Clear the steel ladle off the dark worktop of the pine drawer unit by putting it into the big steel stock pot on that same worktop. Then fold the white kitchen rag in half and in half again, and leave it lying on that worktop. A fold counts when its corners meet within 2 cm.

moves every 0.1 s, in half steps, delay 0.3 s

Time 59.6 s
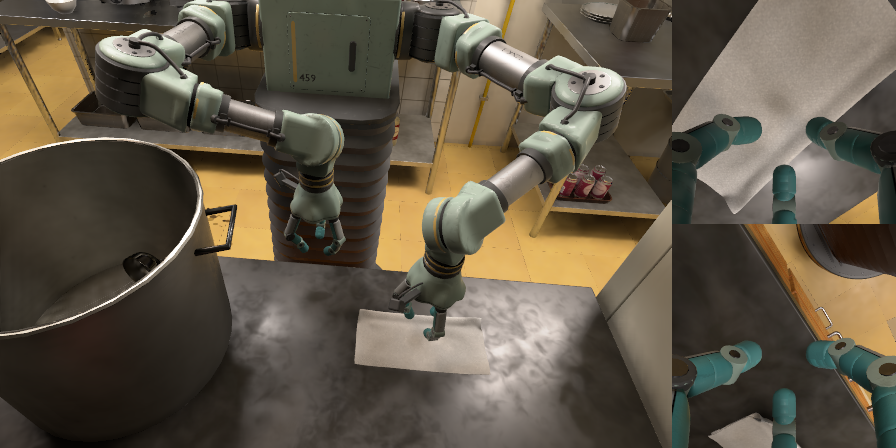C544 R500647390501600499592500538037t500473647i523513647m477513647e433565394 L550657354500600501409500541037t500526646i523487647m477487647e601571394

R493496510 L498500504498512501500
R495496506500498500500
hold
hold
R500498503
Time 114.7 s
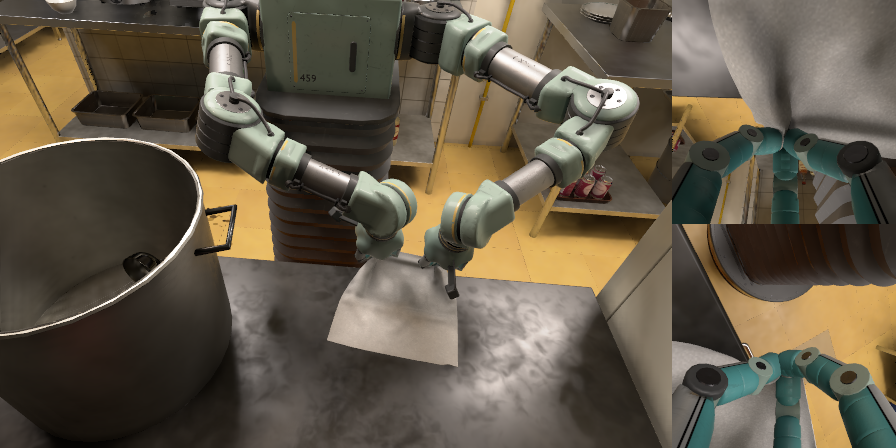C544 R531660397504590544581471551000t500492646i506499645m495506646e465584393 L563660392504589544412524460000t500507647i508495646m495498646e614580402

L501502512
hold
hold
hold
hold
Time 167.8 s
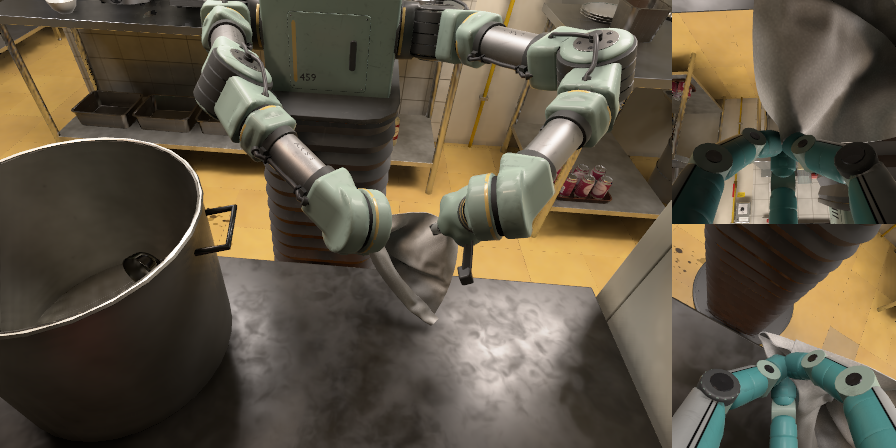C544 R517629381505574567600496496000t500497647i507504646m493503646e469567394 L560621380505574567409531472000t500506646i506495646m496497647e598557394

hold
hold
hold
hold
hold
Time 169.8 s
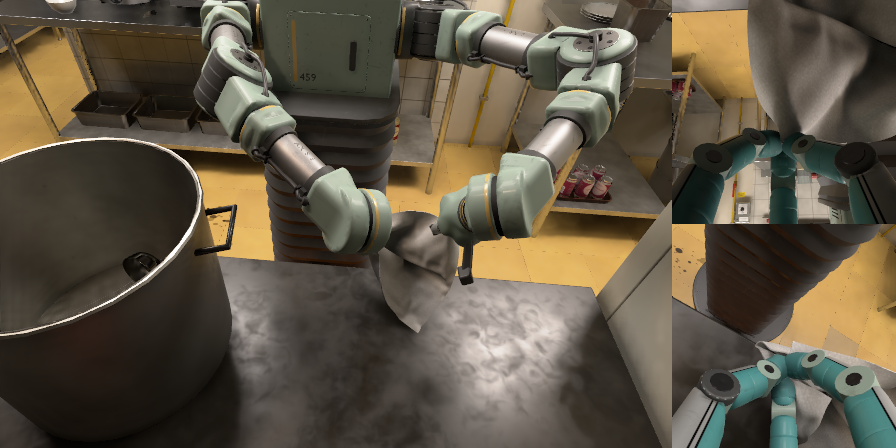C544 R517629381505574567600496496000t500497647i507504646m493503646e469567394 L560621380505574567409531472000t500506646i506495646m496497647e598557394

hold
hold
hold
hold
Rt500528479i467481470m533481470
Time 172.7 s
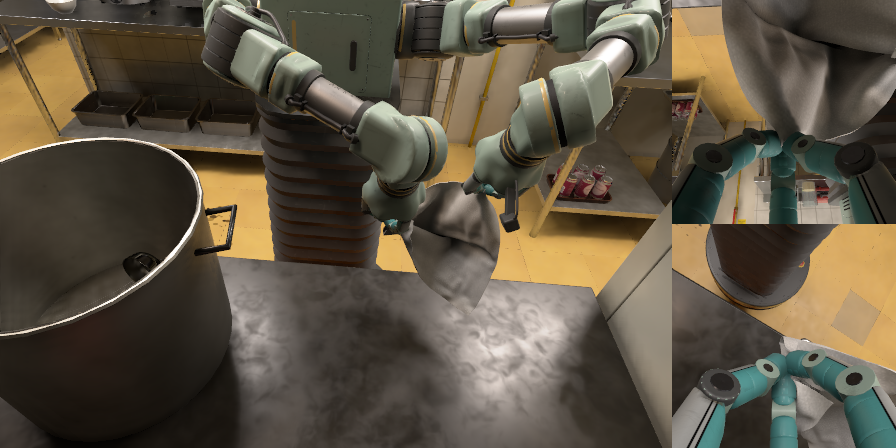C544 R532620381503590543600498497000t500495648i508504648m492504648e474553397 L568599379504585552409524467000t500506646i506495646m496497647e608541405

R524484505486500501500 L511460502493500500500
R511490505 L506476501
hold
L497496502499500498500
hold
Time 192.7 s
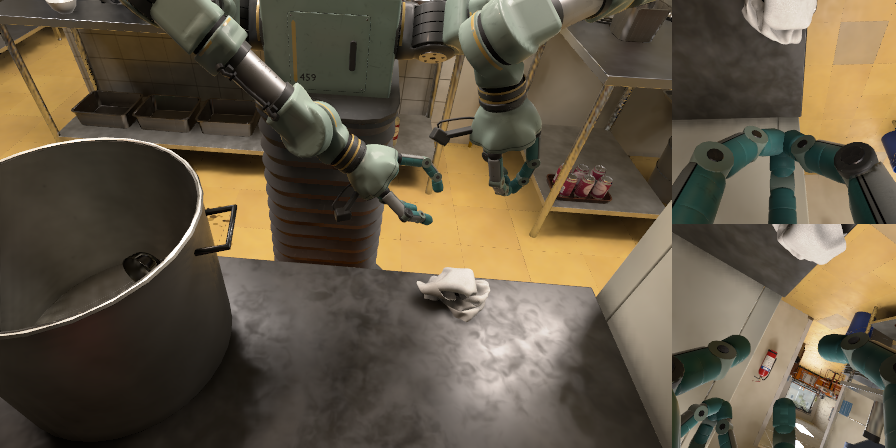C544 R546616384582557494507500600055t500465647i531518647m469518646e447535401 L576598377534594498462516591000t500505646i506497646m497496647e613530417

Lt500476483i472516475m529518471
Lt500483488i479512483m523514480
Lt500489493i487508490m515509488
Lt500496497i495504496m507504495
L498496501t500499498i499502498m503502497
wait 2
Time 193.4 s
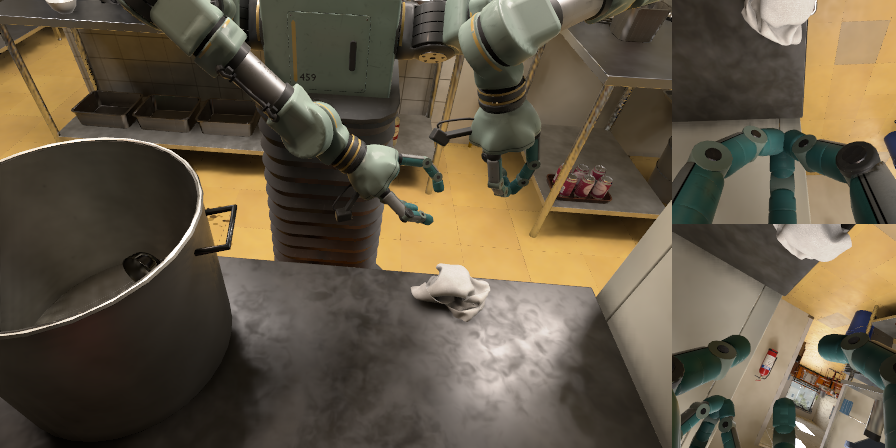C544 R547616384582556494507500600055t500465647i531518647m469518646e447535400 L576599377534594497463516592000t500507646i507497646m495496647e614530417

hold
Lt500497499
Lt500502500i502499501m499500500
R499502506500502503500t500492500i507504500m493504501 L500500500498494501500t500513500i510494501m487493500
R498506504501504509500t500483500i514508500m486508501 L502506496497486502500t500520500i517490501m481489500
R497512502504508516500t500484500i514508500m486508500 L506512488495474504500t500525501i522487501m476486501
R496518498509512523500 L510516483494466505500t500525501i523486501m476486501
R496522498510514527500 L512520482494460505500t500524500i522486500m477487500
R496524495510516527500 L513522481494458505500
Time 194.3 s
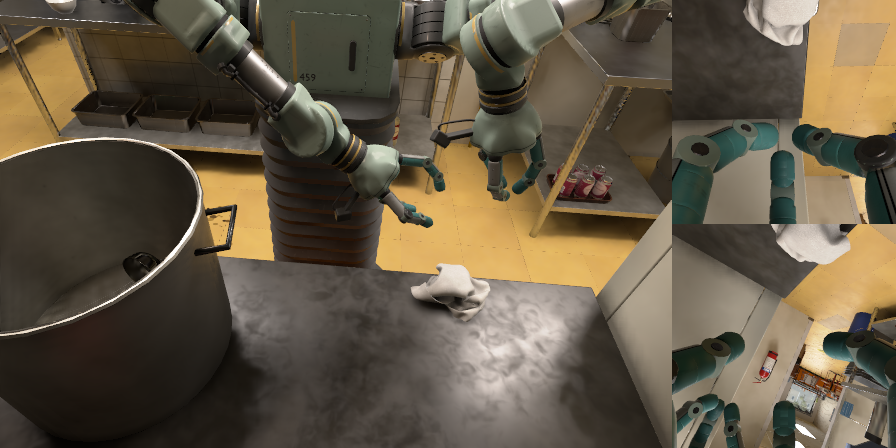C544 R547616384581558493508500600069t500457647i537521647m463522647e449534401 L576599377534594498460516590020t500519646i516493646m486491646e614531417

R495524496509516530500 L513522481492456503500i508495499m491496499
R495524496509516530500 L513522481492456503500t500502500
R496524495511516529500 L512522479491456504500i500499500m499500500
R495526494511516529500 L512522479492456506500t500499500
R495526494511516529500 L512522479492456506500m501501500
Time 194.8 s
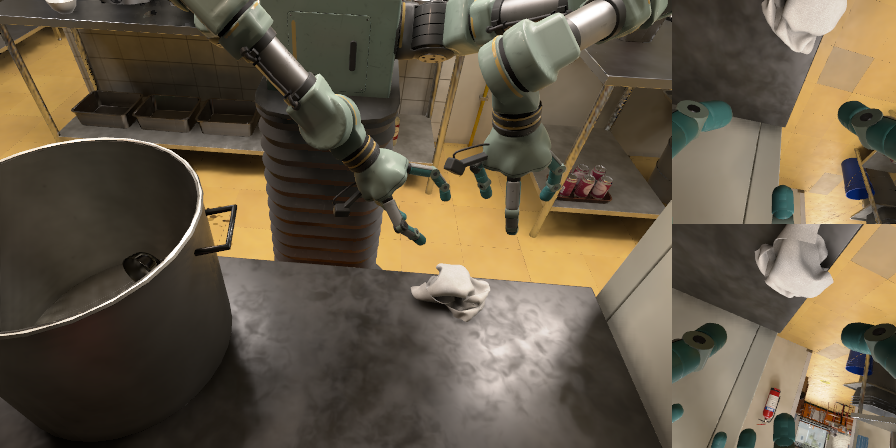C544 R546622383567573490519495598090t500447647i546526647m454527647e457530404 L579604372530595503434518573085t500551646i544476647m457474647e615536415

R495526494509516530500 L512520482492456506500
R496526495509514530500 L512522482492456503500
R496524495509516530500e539532492 L512522482492456503500
R496524495509516530500e535542487 L510524483492458503500
R494524492509516530500e535546487 L507524483492458506500
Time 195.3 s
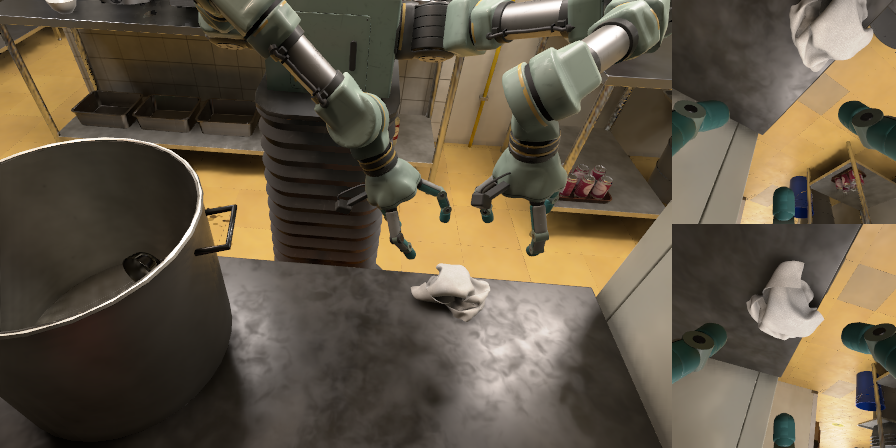C544 R545629380547588490533493594090t500447647i546526647m454527647e466531404 L583610367525597507413519545085t500551646i544475647m457475647e617542413

R494526492511516529500e539548489 L506524484492458506500
R497524492511514529500e543550491 L507526485492456506500
R498522494510514527500e540554491 L505526486491456504500
R498520497508512524500e539552492 L506526488492456503500
R495518496505512521500e533548494 L503526488492456503500
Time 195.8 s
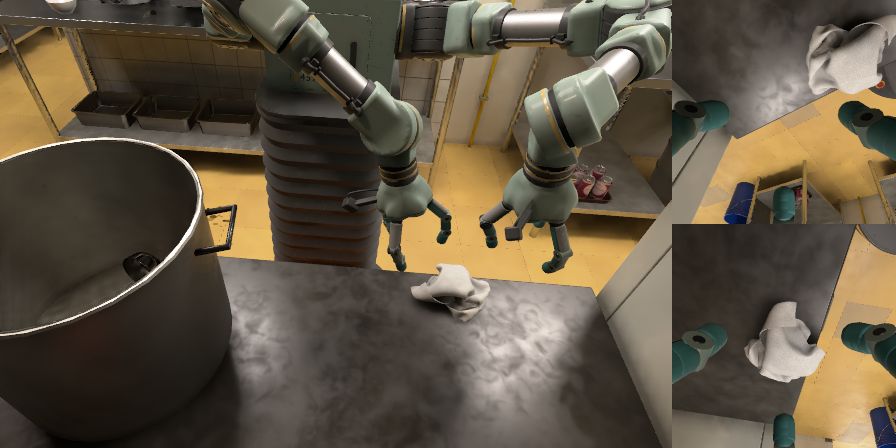C544 R543635378524597493545495589090t500447647i546526647m454527647e474538403 L585616362518598509402517512085t500550646i544475647m457475647e618548411

R495514496506510518500e530542498 L502528489492456506500
R496510498505508514500e526536499 L500530490492456506500
R497508500503504510500e520532498 L499530491492458506500
R498504501502504506500 L499528491492458503500
R497500502501502504500 L497530492492458503500
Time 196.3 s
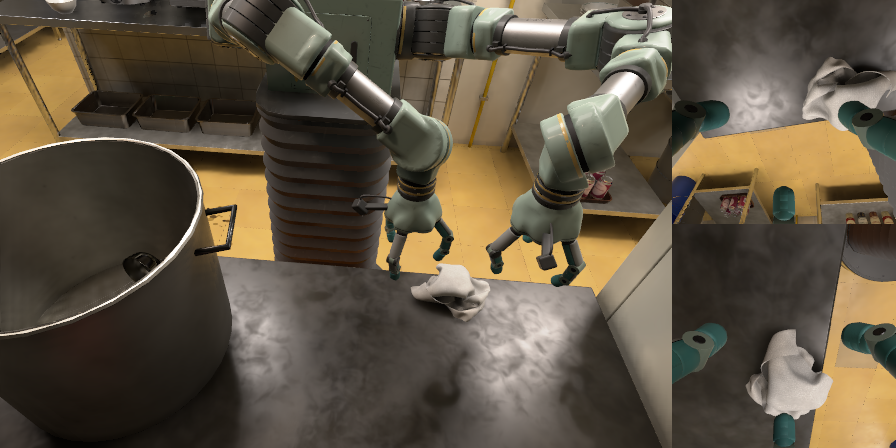C544 R543640377505600498554499584090t500447647i546526647m454527647e482547402 L586623359512599509404514477085t500550646i544475647m457475647e620554411

L495530494491456504500
L495530494492456506500
R498498504 L496530495492458506500
L498530494494460505500
L496526495494464505500
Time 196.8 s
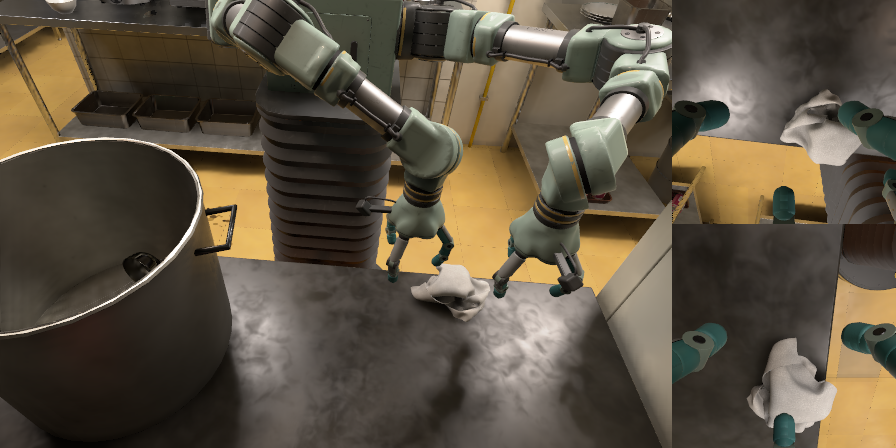C544 R542642376500600500557500583090t500447647i546526647m454527647e484551402 L586630356506600506416508446085t500550646i544475647m457475647e622561411

L496520495495470504500
L496516498494476502500
L496510498496482501500
L497506502498488501500
hold
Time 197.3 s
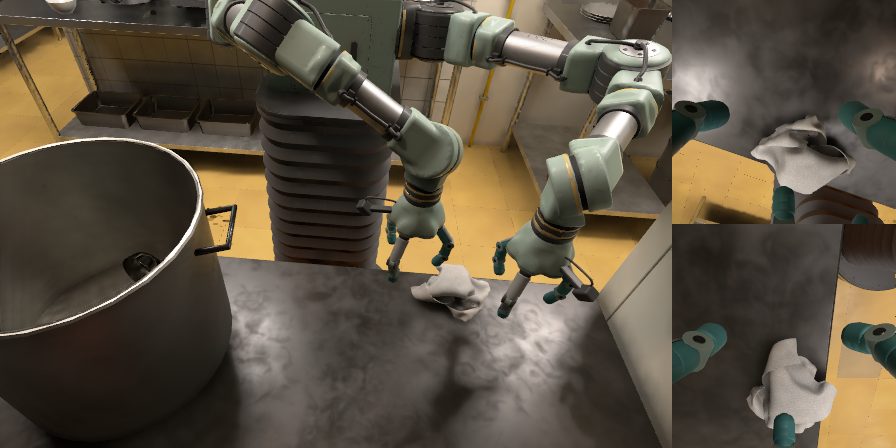C544 R542642376499600500557500582090t500447647i546526647m454527647e484551402 L586637354501600502436502423085t500550646i544475647m457475647e623567411

hold
hold
hold
L497498502
R497496500
hold
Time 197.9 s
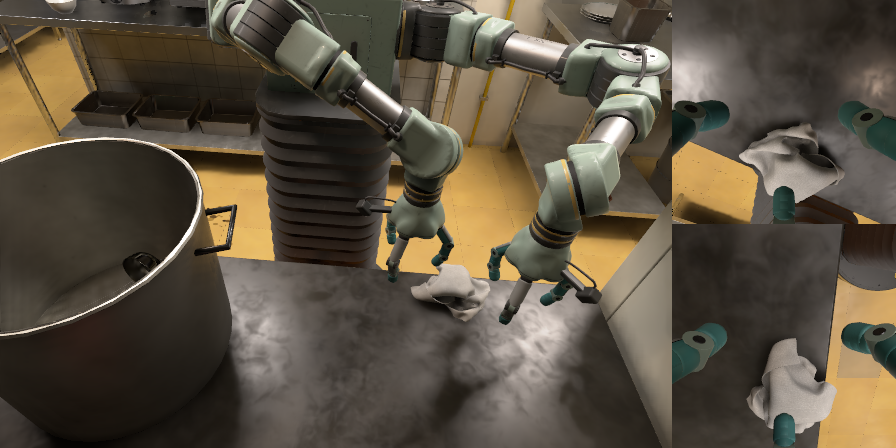C544 R542642376500600500557500582090t500447647i546526647m454527647e484551402 L586639354500600500443500418085t500550646i544475647m457475647e624568412

R496498501
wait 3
R500502503500490500500t500504500i497498500m504498500e498522494
R502508503500480500500t500512500i490494500m510494500e496532491
R502514503500468500500m510494500e497538490
R505516504500464500500t500512500i490494500m510494500e497544490
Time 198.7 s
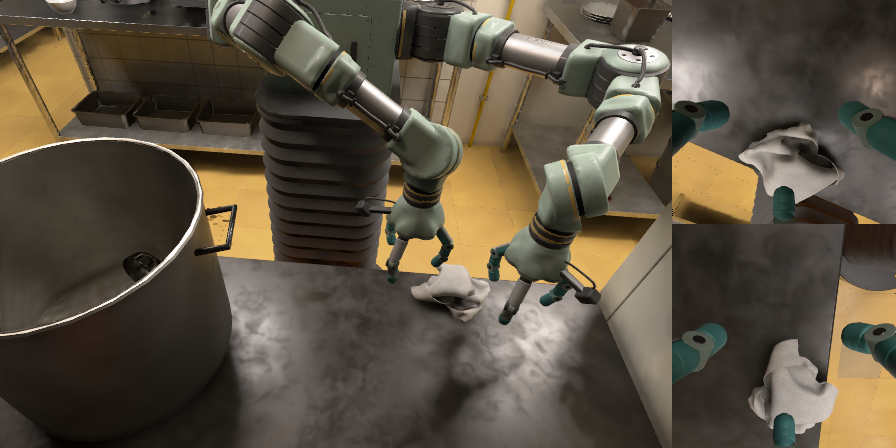C544 R542642376500600500556500583090t500447647i546526647m454527647e484551402 L585639354500600501443500418085t500550646i544475647m457475647e624568412

R505518504499460498500t500512500i489494500m510494500e497544490
R505518504499460498500t500512500i489494500m510494500e496544491 L500496503
R504518505500460500500t500506500i495497500m509495500e504538495
R504518505500460500500t500504500i495497500m504497500e505536496
R505520504500460500500t500503499i497498499m502499499e506538498
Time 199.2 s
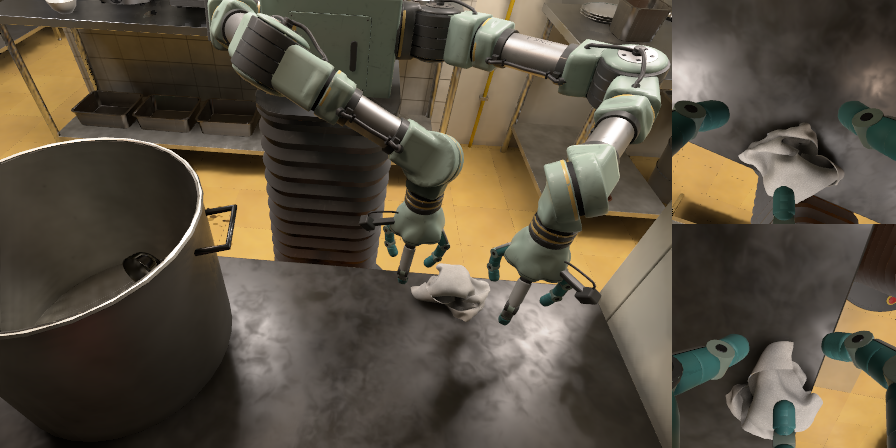C544 R544646376500600500533500594055t500466647i531518647m468518647e483558399 L585639354500600501443500418085t500550646i544475647m457475647e624568412

R505520504499460498500t500508497i490494496m507496497e506534498
R505518504499462498500t500501500i498499500m501499500e512530499
R505518504500462500500t500498501m500500501
R505518504500460500500
R504520505500460500500
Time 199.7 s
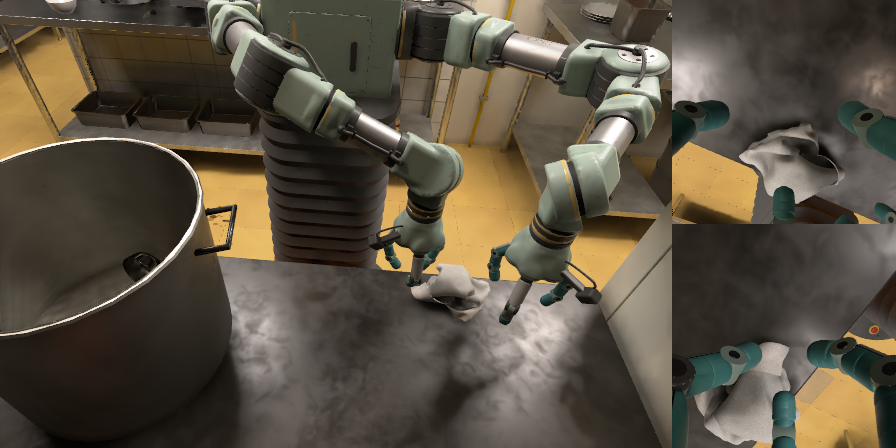C544 R545651376500600500503500600035t500475645i522512645m477513645e483565398 L586639354500600501443500418085t500550646i544475647m457475647e624568412

R504518505499460498500e507532500
R502520503499462498500e507534500
R502524503500466500500e506538501
R502528503500472500500
R501538504498482501500
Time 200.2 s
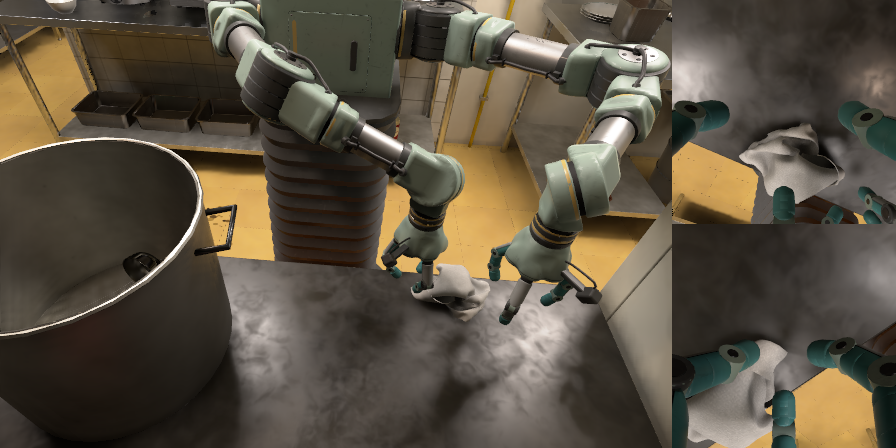C544 R547655376500600500472500596039t500472647i524514647m476514647e484570399 L586639354500600500443500418085t500550646i544475647m457475647e624568412

R500544503
R498540504e506544505
R498528504e501538504
R498514504
hold
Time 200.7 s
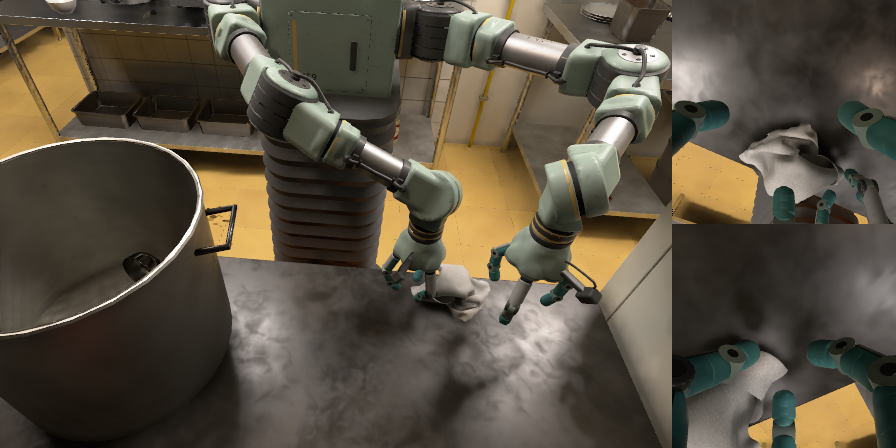C544 R547664376499600500457500590039t500472647i524514647m476514647e486577399 L586639354500600500443500418085t500550646i544475647m457475647e624568412

hold
Ri501501500
hold
Rt500504500i496498500m503498500
R500500503t500505500m504498500
R501500502t500505500
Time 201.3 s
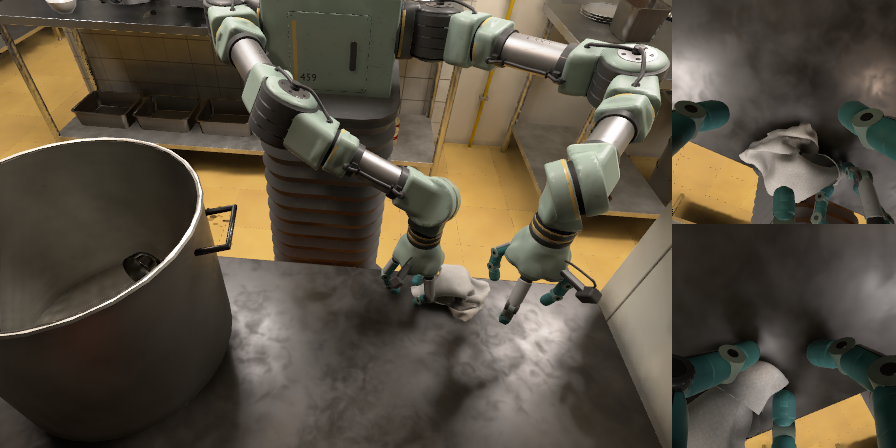C544 R547666377499600500457500590039t500472647i524514647m476514646e486581399 L586639354500600500443500418085t500550646i544475647m457475647e624568412

R504500502t500505500i496497500m504498500
R505498504t500505500i496497500m504497500
R505498504t500505500i496497500
R505500504t500505500i496498500m504497500
Rt500505500i496498500m504498500
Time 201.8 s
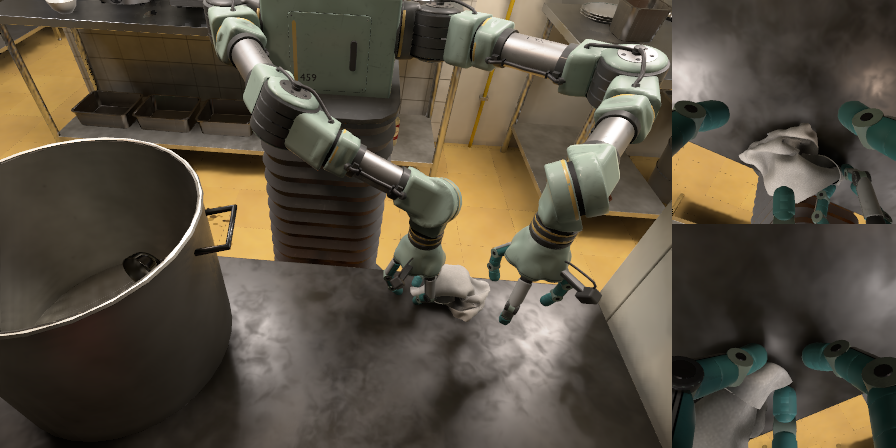C544 R548666376499600500457500590029t500478647i519511647m481512646e486581400 L585639354500600501443501418085t500550646i544475647m457475647e624568412

R504498505t500505500i496498500m504498500
R505498504t500505500i496498500m504498500
R505500504t500505500i496498500m504497500
R504500502t500505500i496498500m504497500
R502500503t500505500i496497500m504497500
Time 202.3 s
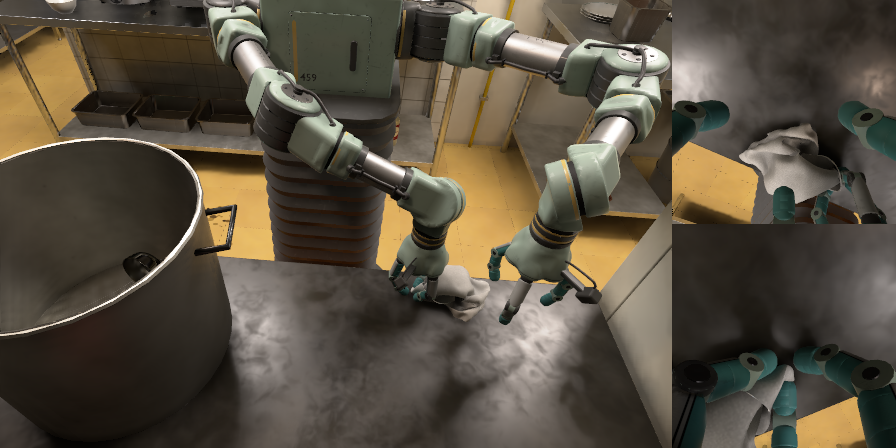C544 R550666376500600500457500590015t500486647i514508647m486509646e487583400 L586639354500600500443500418085t500550646i544475647m457475647e624568412

R501500502t500505500i495497500m504497500
R500500503t500505500m505497500
Rt500506499i494497499m505496499
R498500501t500502499i493497499m501498499
Ri492496498
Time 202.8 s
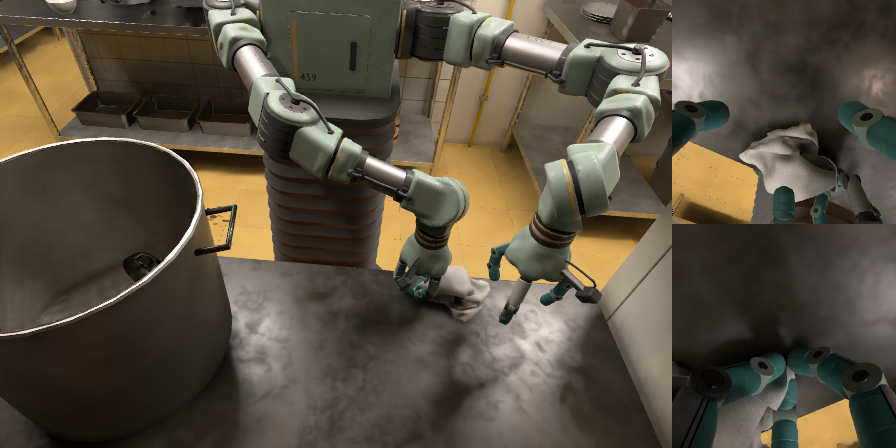C544 R551666376499600500457500590005t500492647i511505648m490507647e487588401 L585639354500600500443500418085t500550646i544475647m457475647e624568412

Rt500515492i483491489m517489489
Rt500525484i471483476m530482477
Rt500533476i463479463m538477464
hold
Ri464478465e495540506
Rm536477466
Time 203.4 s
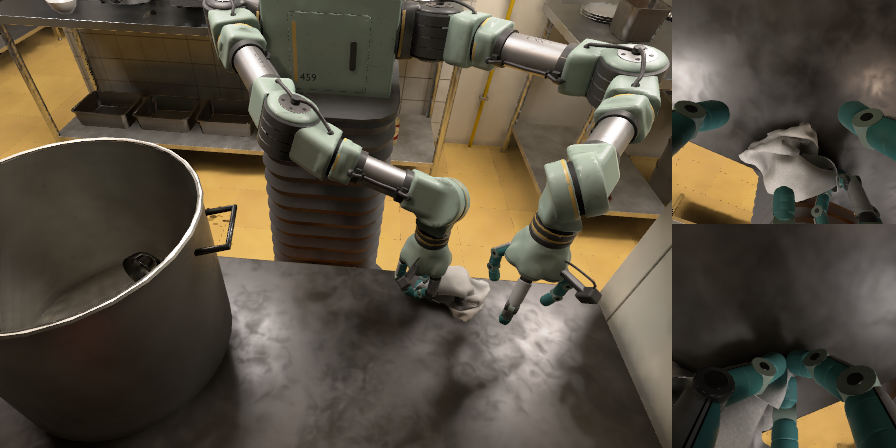C544 R551666376499600500457500590003t500494647i509506648m491507648e488588401 L585639354500600501443500418085t500550646i544475647m457475647e624568412

hold
R496498505500500500500
hold
R498496504 Lt500496500i497502500m503502500
R498480501 Lt500495500i496503500m504503500
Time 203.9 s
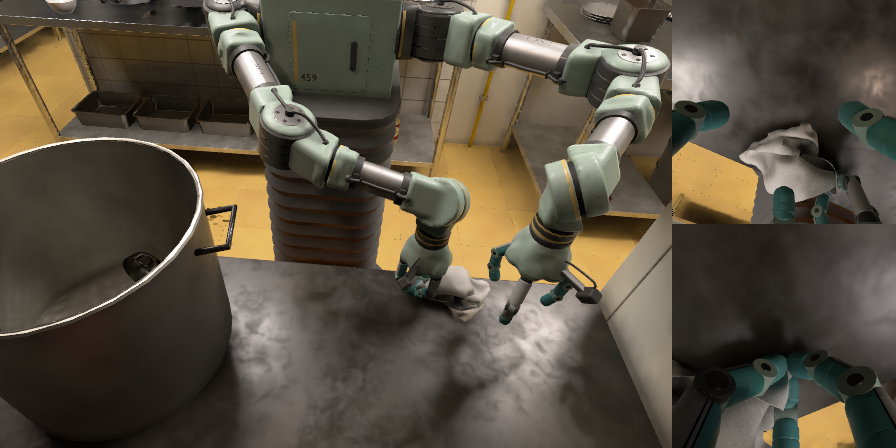C544 R551666376500600500457500590001t500494647i508506647m492507647e486593401 L586639354500600500443500418085t500550646i544475647m457475647e624568412

R499458498 Lt500495500i496503500m504503500
R500432497 Lt500495500i496502500m504502500
R500416497 Lt500495500i496502500m504502500
R499408496 Lt500497500i496502500m504502500
R496406495 Lt500489498i485508497m515508497
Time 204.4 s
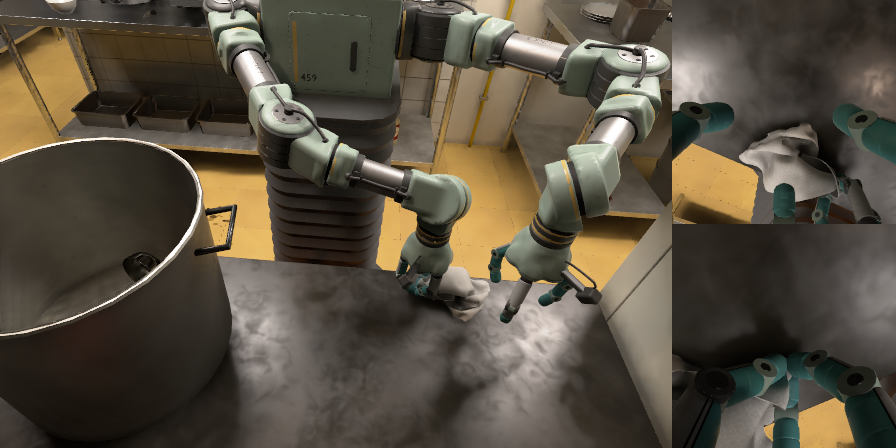C544 R551664376500600500457500590001t500494647i508506647m492507647e486591401 L586639354500600501443500418076t500546646i541477647m460477647e624568412

R494406495500498500500 L495494504501494504500t500498500i497501500m503502500
R490406493500494500500 L491490504503488510500t500502500i502499500m498499500
R485406493500488500500 L486486505506482518500t500505501i506497501
R483408493500480500500 L484484504508478524500
R477410492500476500500 L482484506510474527500
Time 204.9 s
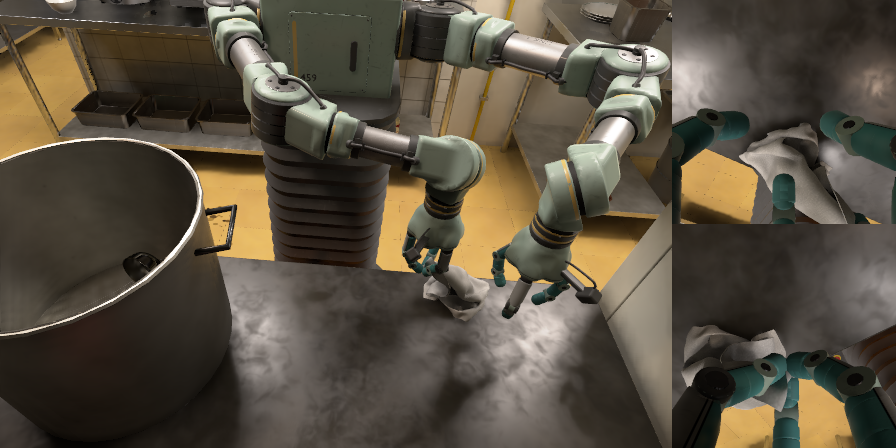C544 R551644374500600500457500590001t500494647i508506647m492507647e485578399 L585639354499600501444500417054t500536645i530482645m471483645e624568412

R471410491500474500500 L480482507511474529500
R469410491502474499500 L482480506511474529500
R466412490500474500500 L480482507511474529500
R460414492500474500500 L482482506508474529500
R455416493500474500500e472452503 L480482507508474529500
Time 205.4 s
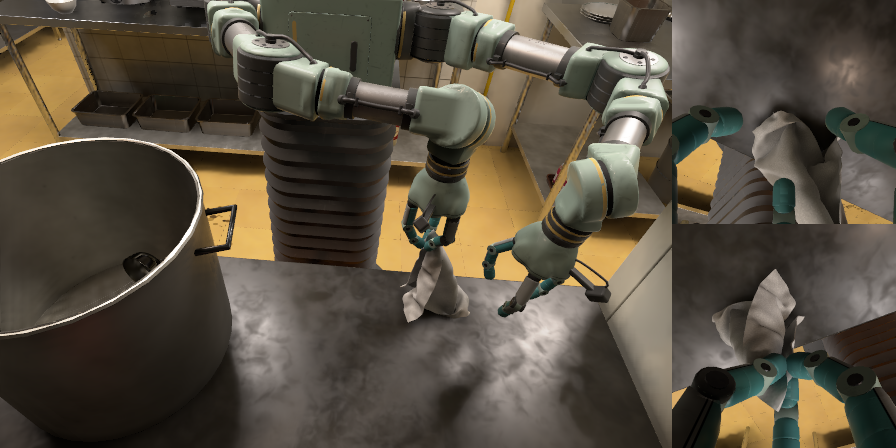C544 R548624372500600499444500583001t500494647i507506647m492507647e481563398 L582636354481598505459497409066t500541646i536480646m465480646e626571414

R448422496500474500500i465478465e466456500 L483482507509476526500
R442428498500474500500 L483484507509478523500
R440438499500476500500 L485486506508480521500
R444450501501478502500 L486490505506484518500
R452464502501482502500 L491490504505488514500
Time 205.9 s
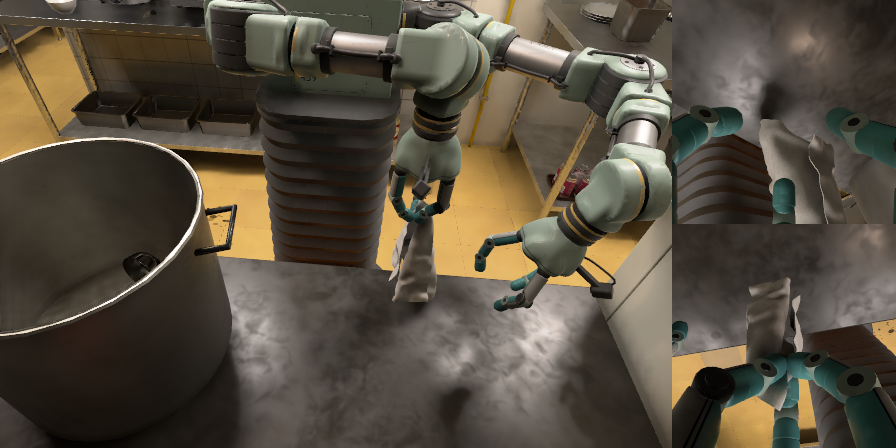C544 R539605369500600500428501570001t500494647i508506647m492507647e474550398 L577633355459591506479497402066t500541646i536480646m465480646e629574417

R465474503500486500500 L492492506504492509500
R478484504 L495494504502494506500
hold
hold
R498498504501500502500
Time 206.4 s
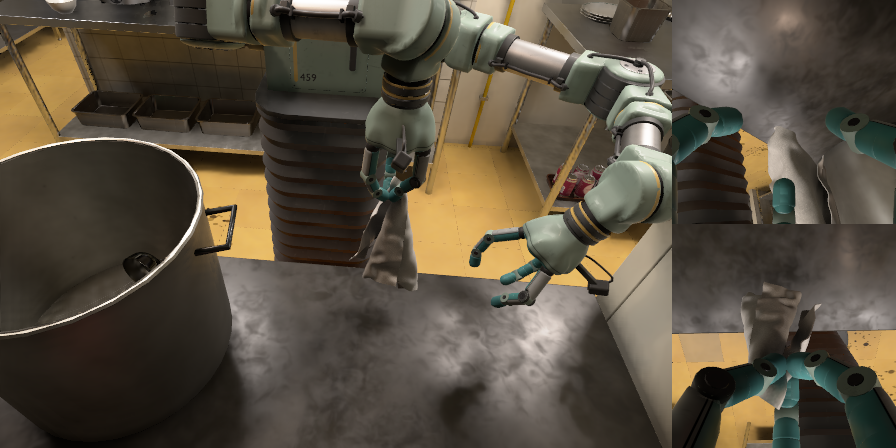C544 R528595368500600500418500557001t500494647i507506647m492507647e464543398 L575630356447585505491500400066t500541646i536480646m465480646e631577419

hold
hold
hold
hold
hold
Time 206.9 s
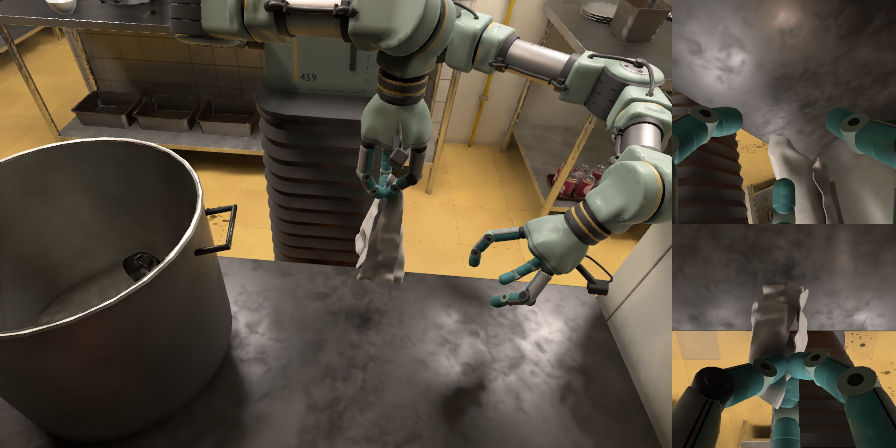C544 R527594368500600500417500556001t500494647i507506647m492507647e463542399 L574630356446584504492500400066t500541646i536480646m465480646e631577420

hold
hold
hold
hold
hold
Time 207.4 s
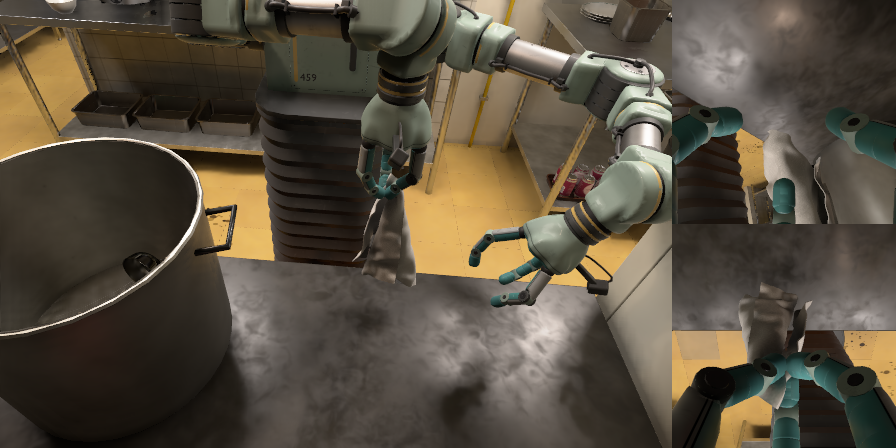C544 R527594368500600500417500556001t500494647i507506647m492507647e463542399 L574630356446584504492500400066t500541646i536480646m465480646e631577420

hold
hold
hold
hold
hold
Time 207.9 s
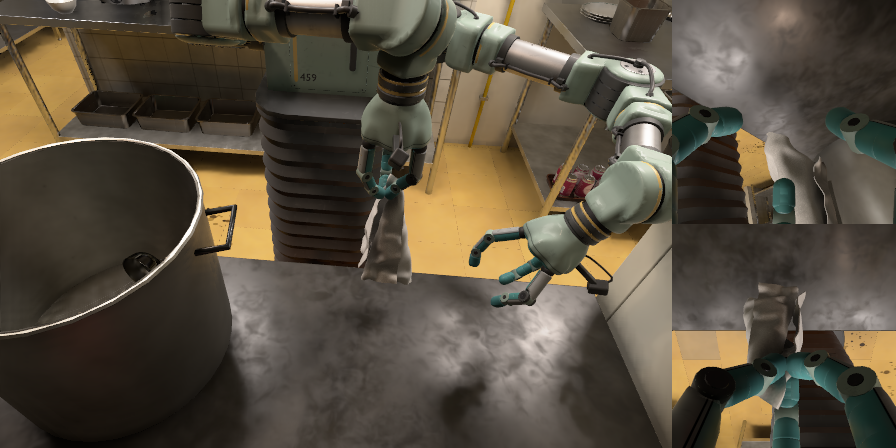C544 R527594368500600500417500556001t500494647i507506647m492507647e463542399 L574630356446584504492500400066t500541646i536480646m465480646e631577420

hold
hold
hold
hold
hold
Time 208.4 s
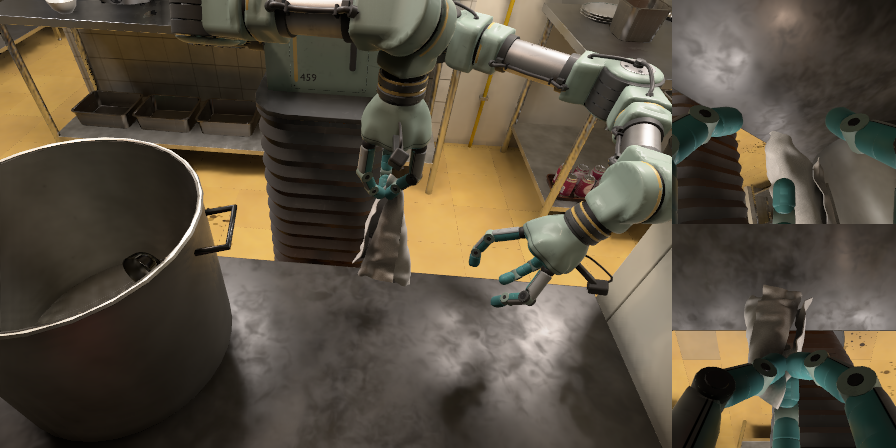C544 R527594368500600500417500556001t500494647i507506647m492507647e463542399 L574630356446584504492500400066t500541646i536480646m465480646e631577420

hold
hold
hold
hold
hold
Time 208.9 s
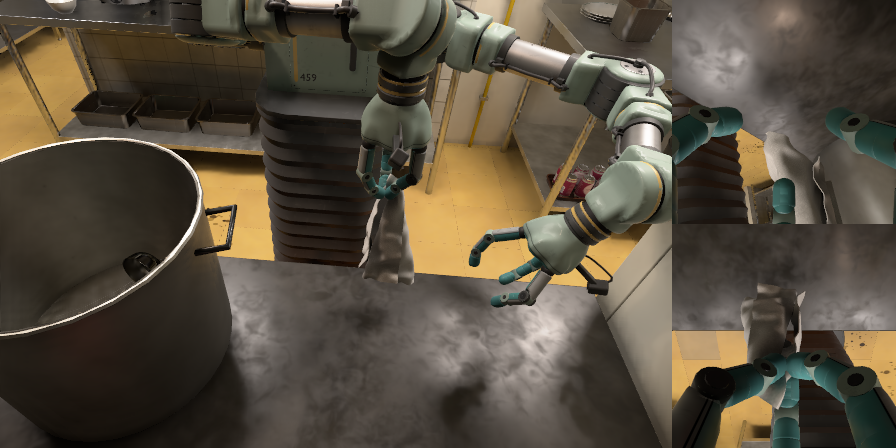C544 R527594368500600500417500556001t500494647i507506647m492507647e463542399 L574630356446584504492500400066t500541646i536480646m465480646e631577420

hold
hold
hold
hold
hold
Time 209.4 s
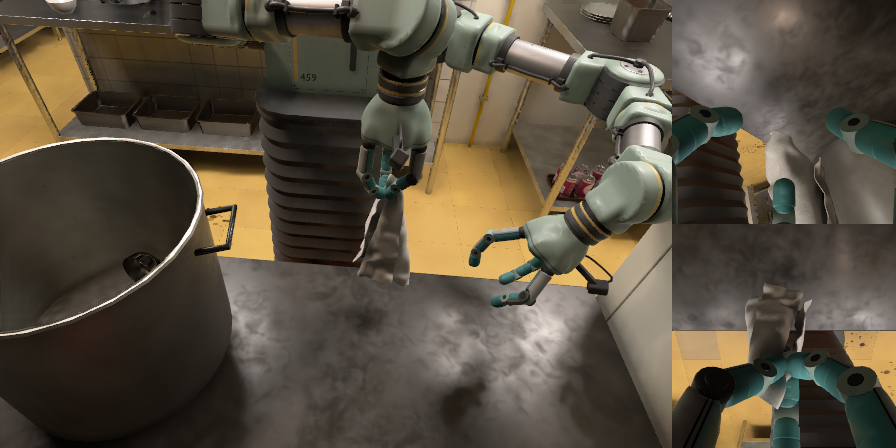C544 R527594368500600500417500556001t500494647i507506647m492507647e463542399 L574630356446584504492500400066t500541646i536480646m465480646e631577420

hold
hold
hold
hold
hold
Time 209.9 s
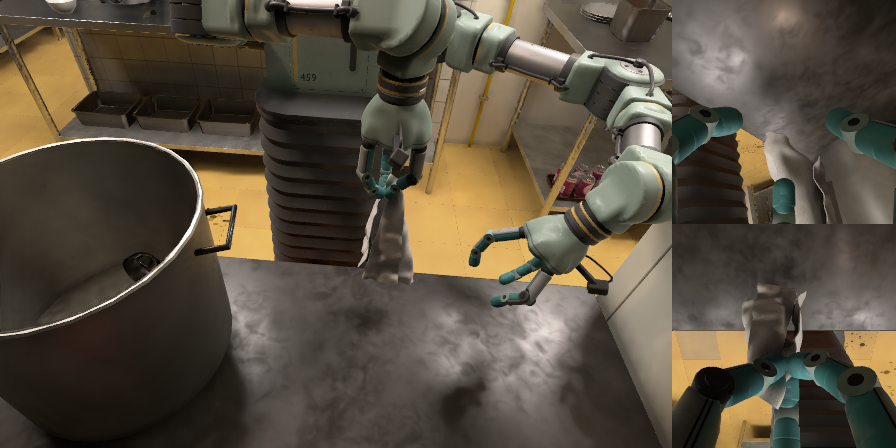C544 R527594368500600500417500556001t500494647i507506647m492507647e463542399 L574630356446584504492500400066t500541646i536480646m465480646e631577420

hold
hold
hold
hold
hold
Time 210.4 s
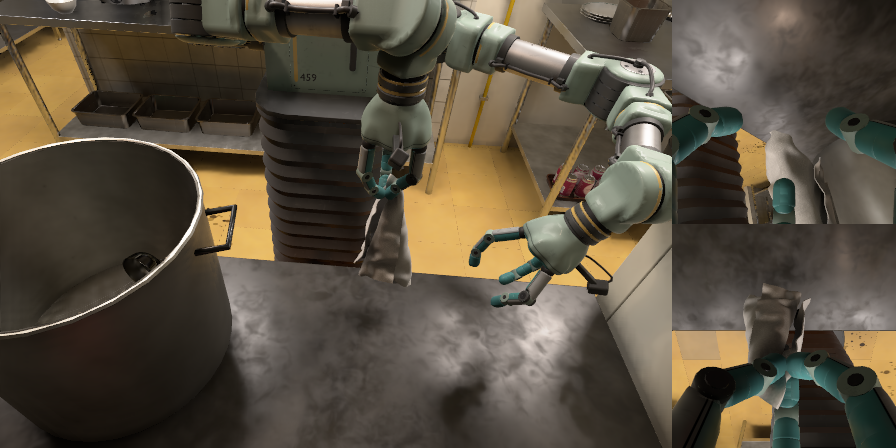C544 R527594368500600500417500556001t500494647i507506647m492507647e463542399 L574630356446584504492500400066t500541646i536480646m465480646e631577420

hold
hold
hold
hold
hold
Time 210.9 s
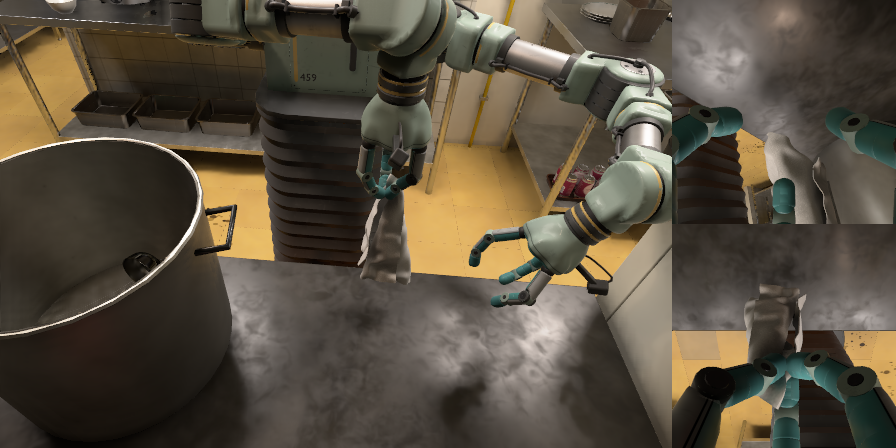C544 R527594368500600500417500556001t500494647i507506647m492507647e463542399 L574630356446584504492500400066t500541646i536480646m465480646e631577420

hold
hold
hold
hold
hold
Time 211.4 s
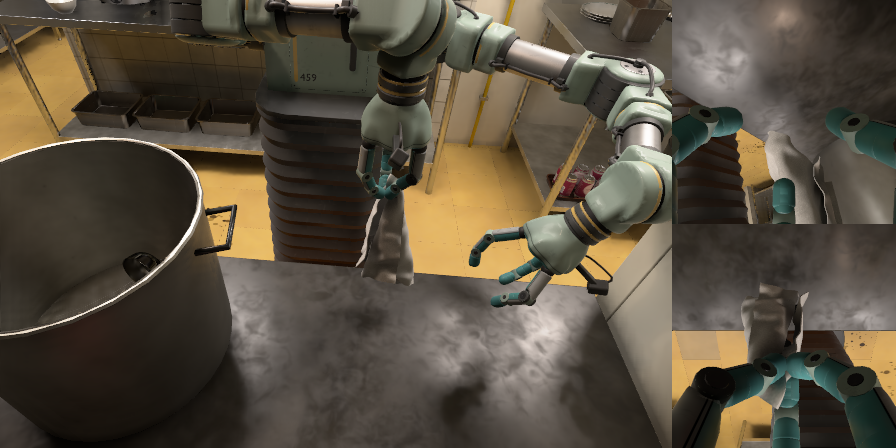C544 R527594368500600500417500556001t500494647i507506647m492507647e463542399 L574630356446584504492500400066t500541646i536480646m465480646e631577420

hold
hold
hold
hold
hold
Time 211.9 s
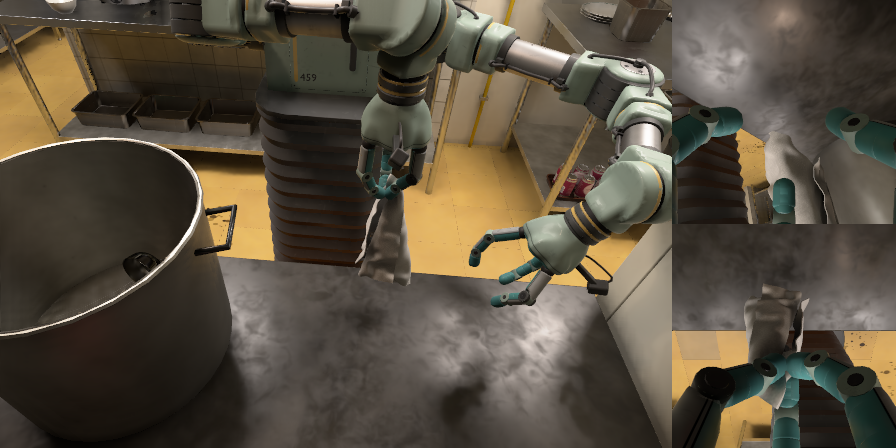C544 R527594368500600500417500556001t500494647i507506647m492507647e463542399 L574630356446584504492500400066t500541646i536480646m465480646e631577420

hold
hold
hold
hold
hold
